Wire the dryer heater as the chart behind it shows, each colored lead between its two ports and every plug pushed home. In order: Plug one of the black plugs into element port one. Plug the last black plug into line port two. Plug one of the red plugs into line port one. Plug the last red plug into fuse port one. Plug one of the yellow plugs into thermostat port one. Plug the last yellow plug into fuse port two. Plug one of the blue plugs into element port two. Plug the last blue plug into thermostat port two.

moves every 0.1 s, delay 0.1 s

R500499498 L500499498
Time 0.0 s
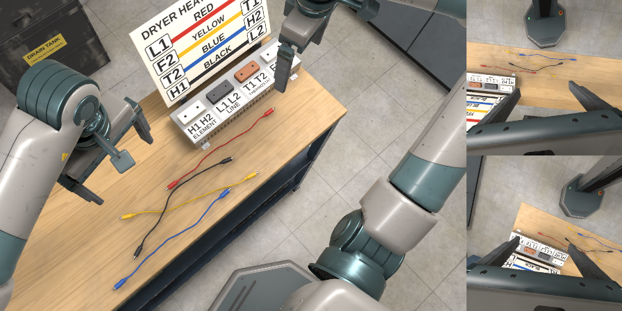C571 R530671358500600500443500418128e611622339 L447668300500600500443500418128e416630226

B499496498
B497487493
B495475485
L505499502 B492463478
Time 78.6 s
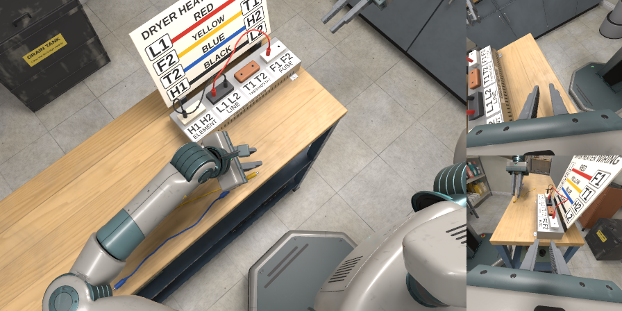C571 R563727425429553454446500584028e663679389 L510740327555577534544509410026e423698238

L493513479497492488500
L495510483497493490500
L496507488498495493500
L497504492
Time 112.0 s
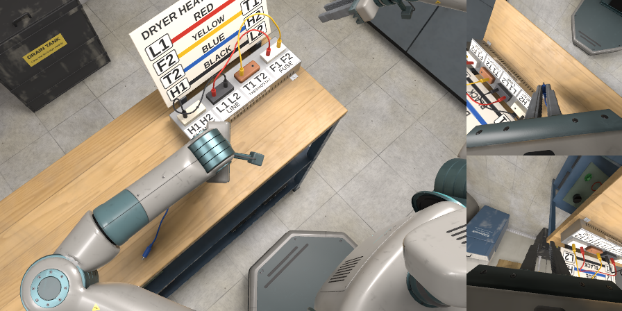C571 R560721431443576531451499413027e678673379 L491730333502594535490535407010e427668251

L494496515502515520500
L494497515502515520500
L494498515502514520500
L495498515502514520500
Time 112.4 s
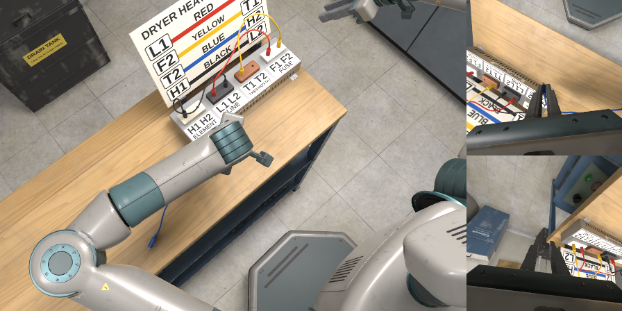C571 R560721431443576531451499413027e677673379 L489729338487592538466531411010e431663259

L495497514502514520500
L496497514502515520500
L495496514502515520500
L494496515502515520500
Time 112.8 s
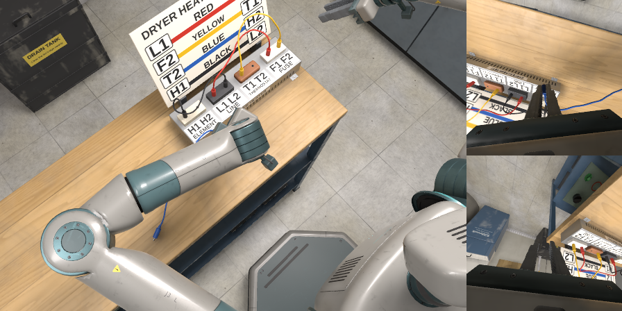C571 R560721431443576531451499413027e677673379 L488729343475587542448525418010e436659266

L493496516502514520500e515486518
L492497517502514520500
L491497518502513519500
L489498518502512517500
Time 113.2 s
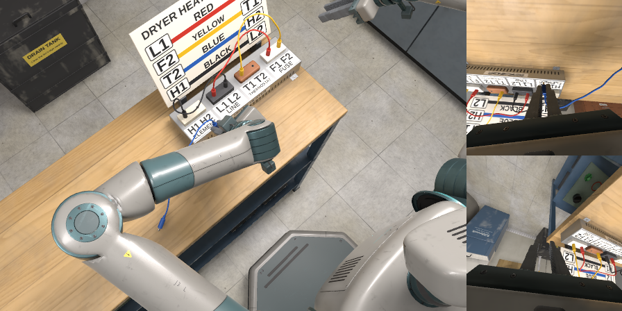C571 R560721431443576531451499413027e677673379 L486728349463579549431512428010e441655272

L487499518502510515500
L485501518501508512500
L485502517501507509500
L488502513501505506500
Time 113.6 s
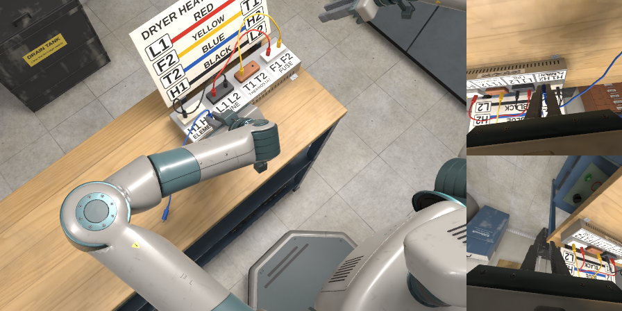C571 R560721431443576531451499413027e677673379 L481728356457572554423502436010e443654274

L491500508
L495499504
L498499501500501501500
hold
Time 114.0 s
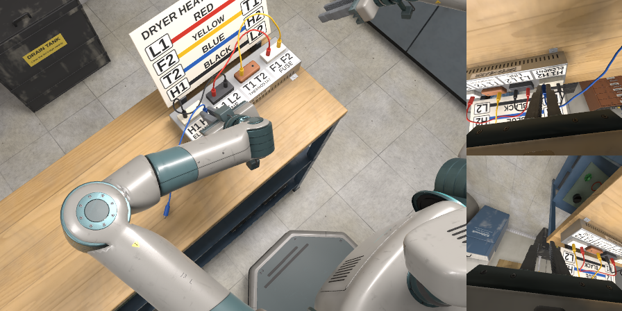C571 R560721431443576531451499413027e677673379 L479729358457571556421500438010e442655274

hold
hold
hold
L499499500
L497499501
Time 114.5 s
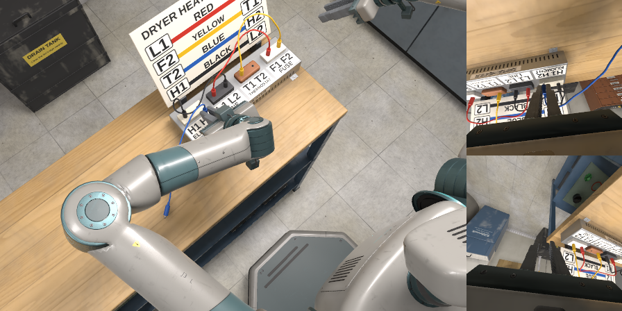C571 R560721431443576531451499413027e677673379 L479729358457571556421500439010e442655274

L496499503
L494500505
L493500506
L493500507
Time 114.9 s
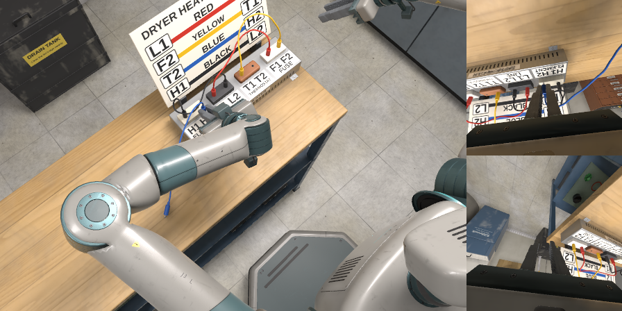C571 R560721431443576531451499413027e677673379 L477729360457571556421500439010e442655274

L493499507
L493500507
L493500507
L492500506
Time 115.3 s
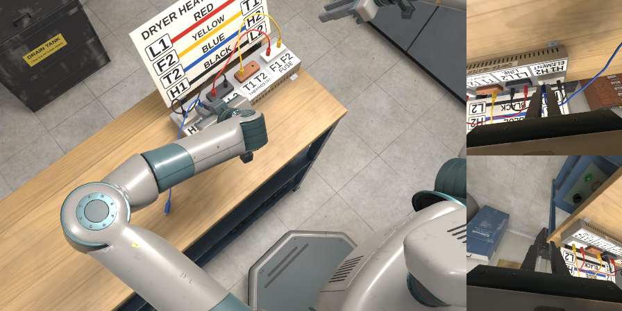C571 R560721431443576531451499413027e677673379 L475729363457571556421500439010e442656273

L494499505
L496499503
hold
hold
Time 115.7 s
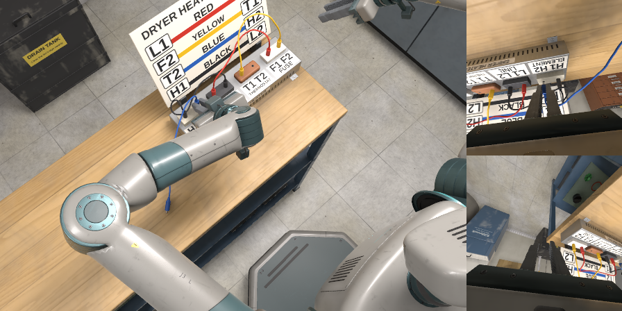C571 R560721431443576531451499413027e677673379 L473729365457571556421500439010e441656273

hold
L499500499
hold
L498500499
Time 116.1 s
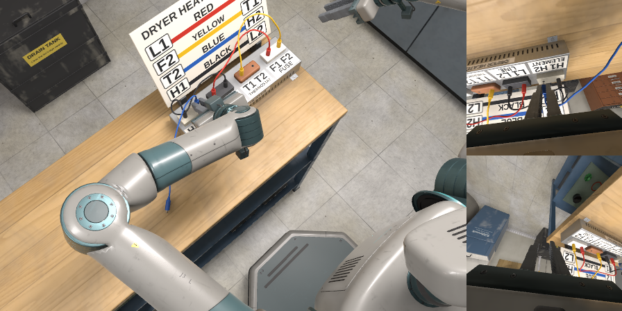C571 R560721431443576531451499413027e678673379 L473730365457571556421500439010e441656273

L498500500
hold
hold
hold
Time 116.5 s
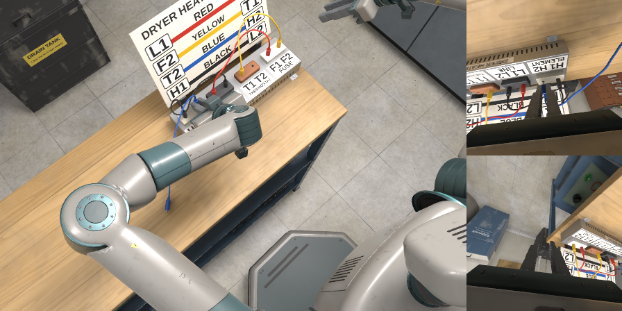C571 R560721431443576531451499413027e678673379 L472730365457571556421500439010e441656273

hold
hold
hold
L501499498
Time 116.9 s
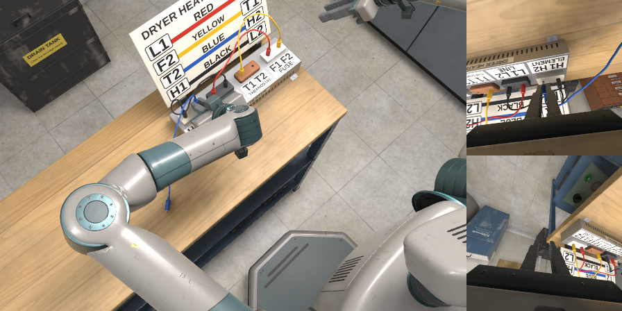C571 R560721431443576531451499413027e677673379 L473730365457571556421500439010e441657273

hold
L502501498
L501502498
L501503498
hold
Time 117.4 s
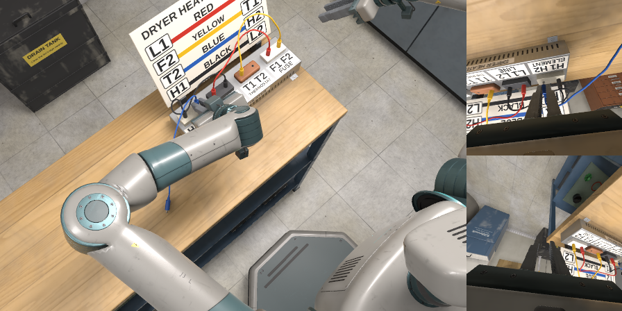C571 R560721431443576531451499413027e677673379 L473730365456571556421500438010e441657274

L500502499
hold
hold
hold
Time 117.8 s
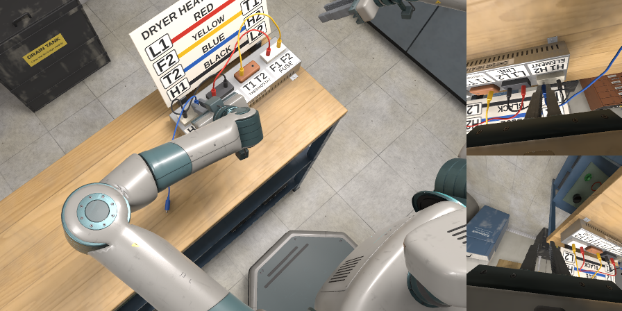C571 R560721431443576531451499413027e677673379 L473731365456570556421500439010e441657274

hold
L501502499
L501504499
L501506499
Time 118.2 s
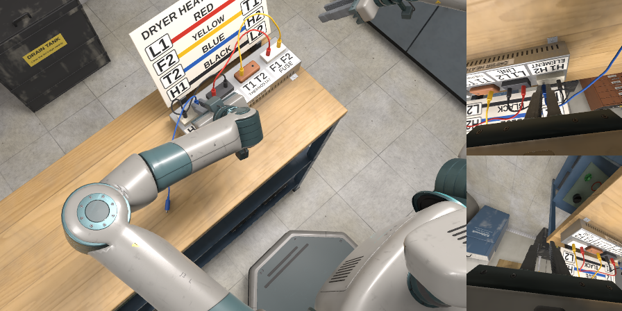C571 R560721431443576531451499413027e677673379 L473731365456570556421500438010e441657274

L501507499
L501508499
L501510499
L501511499
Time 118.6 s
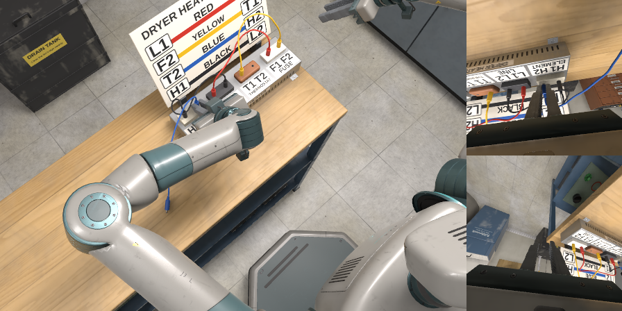C571 R560721431443576531451499413027e677673379 L473732365455570556421500438010e442658274

L501511499
L501510499
hold
L500511499
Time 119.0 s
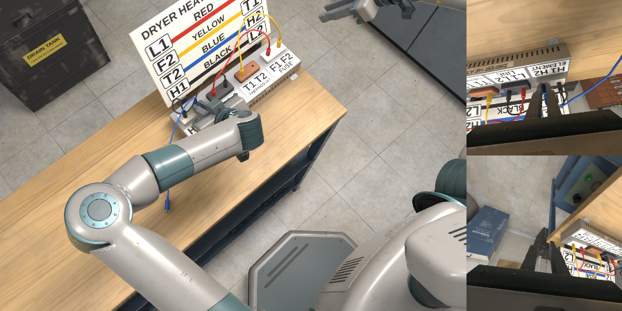C571 R560721431443576531451499413027e677673379 L473733365455569557421500438010e442659275

hold
hold
L500509499
L500507499
L500504498
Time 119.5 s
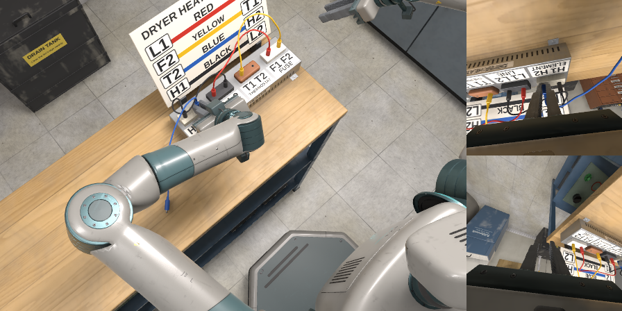C571 R560721431443576531451499413027e677673379 L473733365455569557421500438010e441659275

L500502498
L500499499
L500498499
L500497499
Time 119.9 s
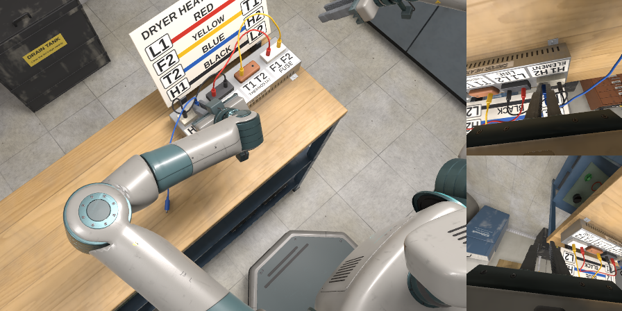C571 R560721431443576531451499413027e677673379 L473733365456570556421500439010e441658274

hold
hold
hold
L500499499501500500514
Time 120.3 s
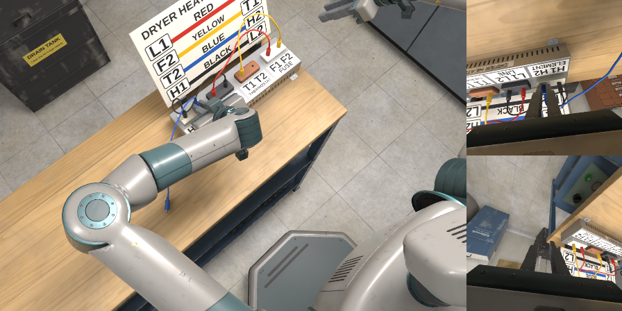C571 R560721431443576531451499413027e678673379 L473732365457571555421500439010e441658274

L500500499501500500511
hold
L500501498
L502497496
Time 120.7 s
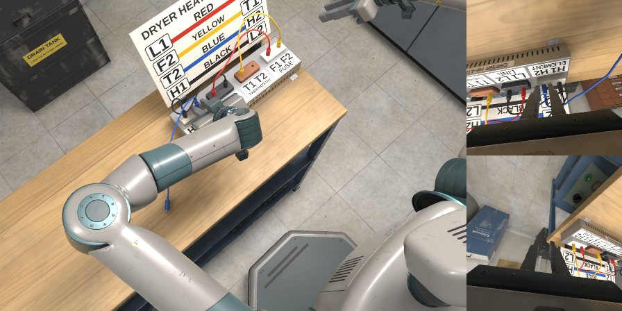C571 R560721431443576531451499413027e678673379 L473733365457571556421500439021e441659274

L505493493499500500500
L510485488498501499500
L514479483497502499500
L515474475493503498500
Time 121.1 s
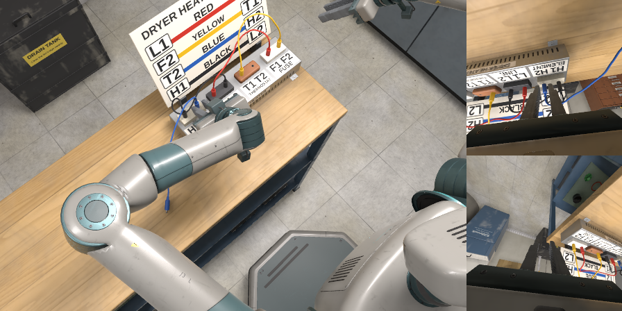C571 R560721431443576531451499413027e678673379 L476728361458572555420499440021e441655273

L513474468489505497500
L508477465485507495500
L503483465482509494500
L499489467480511493500
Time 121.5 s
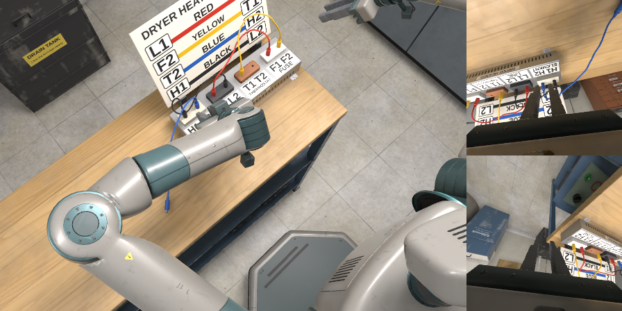C571 R560721431443576531451499413027e678673379 L479721350466582545415494447021e440647266

L497492468479511493500
L495494468479511493500
L494495468479511493500
L492496468478511493500
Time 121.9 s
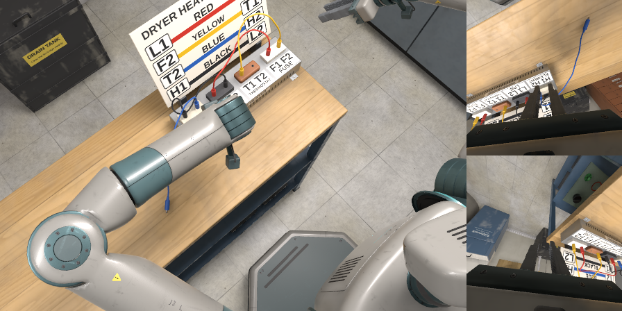C571 R560721431443576531451499413027e677673379 L477719342476592530410490459021e437644259

L490497469478511493500
L489498469479511493500e497501493
L487499468479510493500
L485501466479510494500
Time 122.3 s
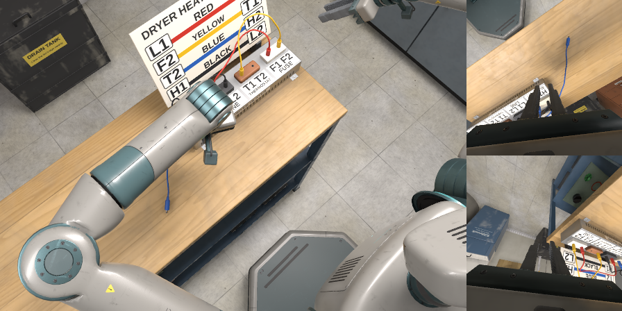C571 R560721431443576531451499413027e678674379 L474719332486599509404488473021e435644256

L483503465479511494500
L480510463479511494500
L478516462479510494500
L475523461480510494500e492519498
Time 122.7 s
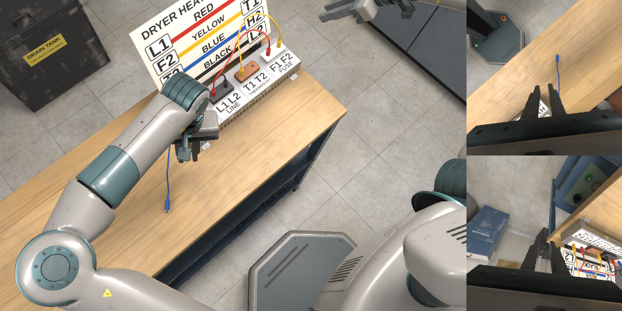C571 R560721431443576531451499413027e678674379 L467722320492599487401491488021e433648254

L474527461480510494500
L474529462482510494500
L475529464483509495500
L478527469485507496500
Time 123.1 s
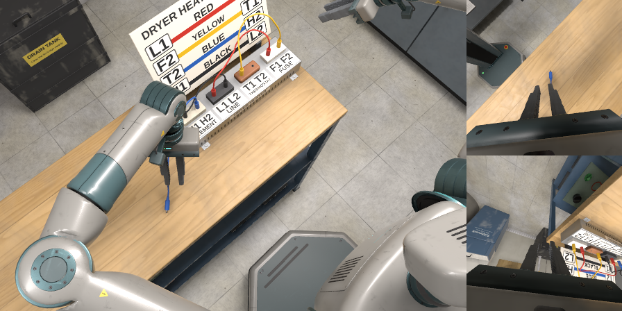C571 R560721431443576531451499413027e678673379 L459731308497594466400496500021e430655252

L481523475488506497500
L487516482491504498500
L491511487494503499500
hold
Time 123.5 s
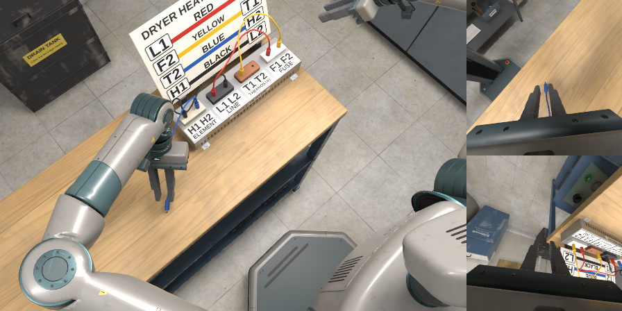C571 R560721431443576531451499413027e678673379 L454738302497589455400500506021e429660252

L498502496499501500500
hold
hold
L500500498502500500500
L500502498503501500500
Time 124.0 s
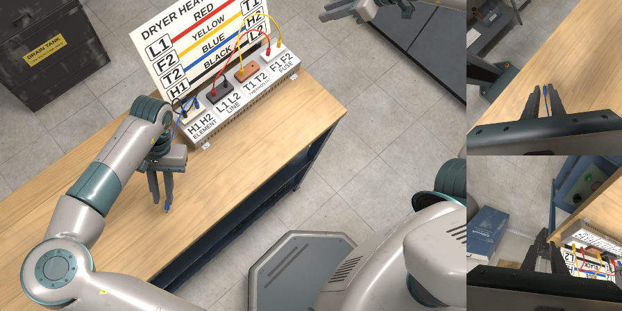C571 R560721431443576531451499413027e678673379 L453738301497589455400500507021e428661252

L501504498506501499500
L501507498507502499500e496501489
L501510497508502499500
L500513497508502500500
